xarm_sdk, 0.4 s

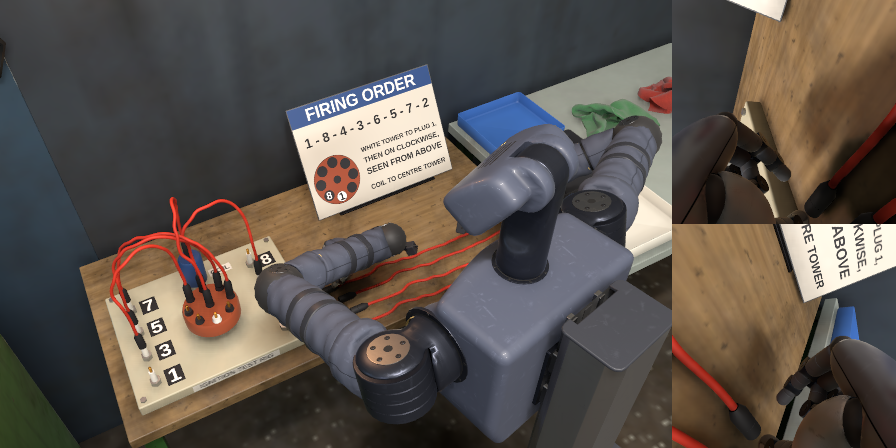R 443 -455 51, -11 -56 -82, 98 -20 0, 16, tips 15 25 125, 15 69 126, 6 43 74, -10 40 66, -21 39 60. L 543 0 47, 12 56 -82, -98 21 0, 16, tips 15 -25 124, 15 -68 125, 6 -44 74, -10 -40 66, -21 -39 60. Base. Camera -308 571 1218, 59 -41 -70, -62 -78 -6
right.set_servo_cartesian([443.0, -454.5, 51.1, 179.9, 35.1, 78.3])
right.set_gripper_position(142)
right.move_thumb(15.2, 24.8, 124.5)
right.move_index(15.2, 68.6, 125.6)
right.move_middle(6.3, 43.2, 73.8)
right.move_ring(-9.8, 40.3, 65.6)
right.move_little(-21.5, 39.2, 59.5)
left.set_servo_cartesian([542.9, 0.5, 47.2, -179.7, 35.0, -102.1])
left.set_gripper_position(141)
left.move_thumb(15.0, -25.2, 124.0)
left.move_index(15.1, -68.4, 125.0)
left.move_middle(6.2, -43.7, 74.3)
left.move_ring(-10.0, -40.3, 66.2)
left.move_little(-21.4, -38.7, 59.6)
base.move(0.0, 0.0, 0.0)

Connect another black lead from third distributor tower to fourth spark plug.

right.set_servo_cartesian([440.4, -455.5, 36.2, 179.9, 35.1, 78.3])
right.move_thumb(15.9, 25.0, 124.6)
right.move_index(15.9, 69.0, 125.4)
right.move_middle(6.2, 43.3, 74.0)
right.move_little(-21.3, 39.3, 59.6)
left.set_servo_cartesian([541.1, -0.7, 33.3, -179.7, 35.0, -102.0])
left.set_gripper_position(139)
left.move_thumb(15.1, -25.1, 124.0)
left.move_index(15.5, -68.7, 124.8)
left.move_middle(6.5, -43.2, 73.7)
left.move_ring(-10.1, -40.3, 66.3)
left.move_little(-21.1, -38.7, 59.7)
base.move(-0.1, 0.0, 0.0)
